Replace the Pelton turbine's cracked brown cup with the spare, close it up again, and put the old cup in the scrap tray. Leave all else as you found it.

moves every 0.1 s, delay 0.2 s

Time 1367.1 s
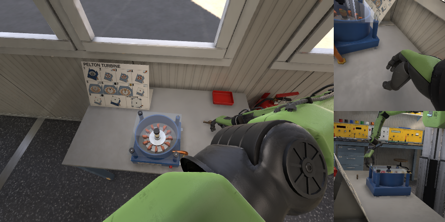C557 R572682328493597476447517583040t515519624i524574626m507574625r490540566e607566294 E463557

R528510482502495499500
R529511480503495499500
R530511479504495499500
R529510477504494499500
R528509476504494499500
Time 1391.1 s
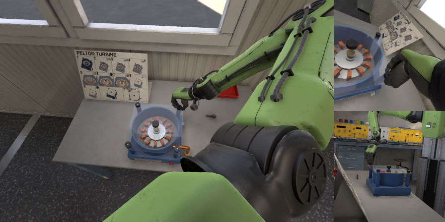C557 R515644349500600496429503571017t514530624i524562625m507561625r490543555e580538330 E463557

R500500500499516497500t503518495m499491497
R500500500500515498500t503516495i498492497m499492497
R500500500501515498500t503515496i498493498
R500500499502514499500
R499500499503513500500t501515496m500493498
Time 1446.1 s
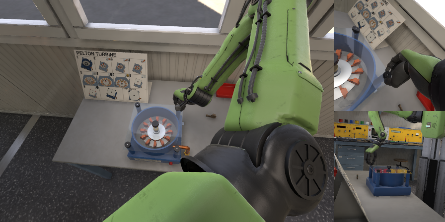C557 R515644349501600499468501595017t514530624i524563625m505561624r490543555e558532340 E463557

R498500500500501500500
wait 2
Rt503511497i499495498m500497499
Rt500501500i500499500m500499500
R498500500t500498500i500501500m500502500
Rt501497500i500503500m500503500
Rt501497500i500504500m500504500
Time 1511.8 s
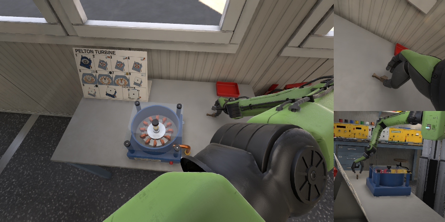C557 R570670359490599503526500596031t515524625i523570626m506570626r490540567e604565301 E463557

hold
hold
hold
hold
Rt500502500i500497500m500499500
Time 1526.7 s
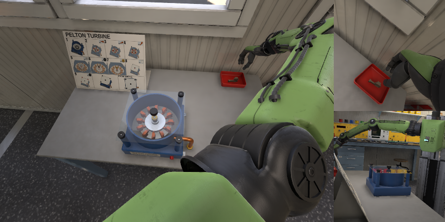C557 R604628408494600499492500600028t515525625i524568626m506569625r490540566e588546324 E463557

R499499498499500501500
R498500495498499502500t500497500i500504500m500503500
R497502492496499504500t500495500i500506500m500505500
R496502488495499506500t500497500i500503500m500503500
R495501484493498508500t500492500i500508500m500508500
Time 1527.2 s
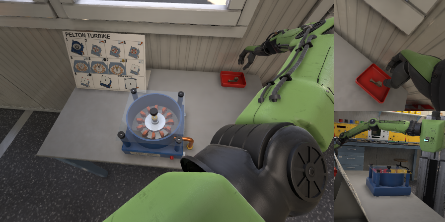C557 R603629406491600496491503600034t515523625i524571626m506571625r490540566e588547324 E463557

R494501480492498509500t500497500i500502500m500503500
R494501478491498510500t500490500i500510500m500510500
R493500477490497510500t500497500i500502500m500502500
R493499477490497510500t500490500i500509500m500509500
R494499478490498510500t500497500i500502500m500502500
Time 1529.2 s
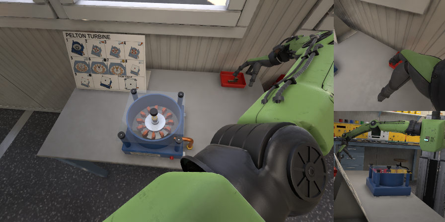C557 R595628380459583461476531592096t516488623i524605625m507606626r490540566e592550320 E463557

hold
hold
hold
hold
hold
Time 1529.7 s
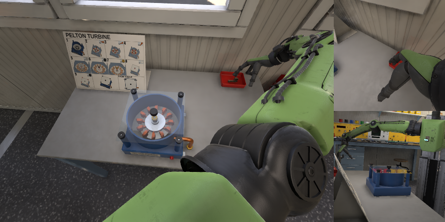C557 R595628380459583461476531592096t516488623i524605625m507606626r490540566e592550320 E463557

done
